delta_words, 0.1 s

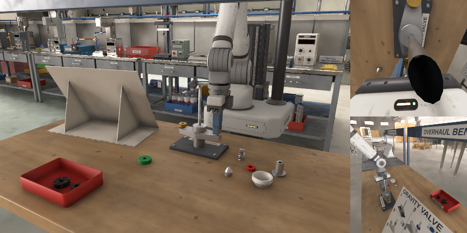R 135 334 877, 0 100 0, 36 0 93, 27. Base. Camera 420, 0 31 95, 100 1 0

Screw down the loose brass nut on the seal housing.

R right 0 cw 24 close 27 B500500500
